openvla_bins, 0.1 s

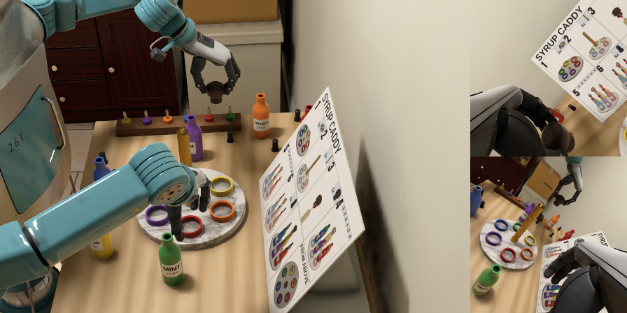R -80 107 1095, 4 77 64, 33 -61 72, 59, tips 15 10 124, 21 84 125, 4 84 125. L -43 -151 1398, 4 71 71, -100 6 0, 33, tips 15 -22 124, 24 -71 125, 6 -70 125. Base. Camera 1026, -4 -77 -64

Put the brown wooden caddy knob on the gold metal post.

128 128 128 128 128 128 159 128 128 128 128 128 128 128 128 128 125 130 124 129 121 123 48 128 128 128 128 128 128 128 128 128 128 128 128
